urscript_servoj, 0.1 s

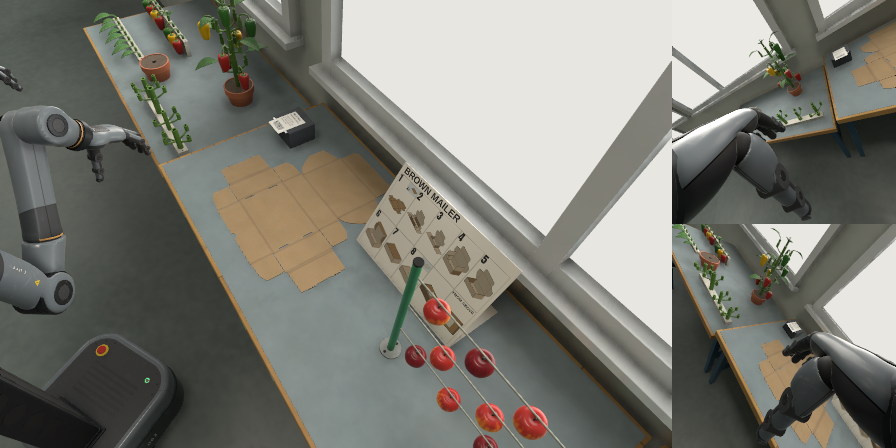R joints 6 3 -24 138 -11 -108 20, 449 -142 1155, 0 0 -100, 100 0 0, 96, tips 17 -13 122, 29 106 123, 6 107 125, -18 107 121. L joints 7 15 3 144 14 -113 12, 441 280 1189, 0 0 -100, -100 0 0, 96, tips 17 13 122, 29 -106 123, 6 -107 125, -18 -107 121. Torso joints 827. Base. Camera 51 -956 1895, 53 28 -80, 49 -87 2
servoj([0.1115, 0.0501, -0.4202, 2.4034, -0.1985, -1.8881, 0.3546]) # right
rq_move(0) # right
set_thumb([0.017, -0.013, 0.122]) # right
set_index([0.029, 0.106, 0.123]) # right
set_middle([0.006, 0.107, 0.125]) # right
set_ring([-0.018, 0.107, 0.121]) # right
servoj([0.1286, 0.2531, 0.0552, 2.5100, 0.2456, -1.9738, 0.2096]) # left
rq_move(0) # left
set_thumb([0.017, 0.013, 0.122]) # left
set_index([0.029, -0.106, 0.123]) # left
set_middle([0.006, -0.107, 0.125]) # left
set_ring([-0.018, -0.107, 0.121]) # left
set_torso([0.827])
set_base([0.000, 0.000, 0.0000])

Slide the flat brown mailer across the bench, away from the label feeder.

servoj([0.1144, 0.0497, -0.4084, 2.3959, -0.1890, -1.8846, 0.3505]) # right
servoj([0.1383, 0.2553, 0.0448, 2.4975, 0.2404, -1.9733, 0.2153]) # left
set_base([0.026, -0.001, -0.0699])
